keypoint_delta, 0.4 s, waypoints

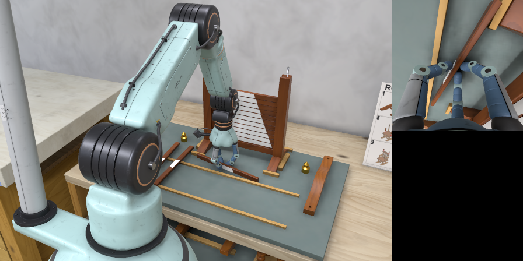R 74 754 1067, 0 100 0, 64 0 77, 17, tips 0 -20 146, 13 7 145, -12 8 146. Base. Camera 787, -1 50 87, 100 3 0

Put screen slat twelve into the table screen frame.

R489500507496499492508499508t500498501i506503501m494503501 B500500500
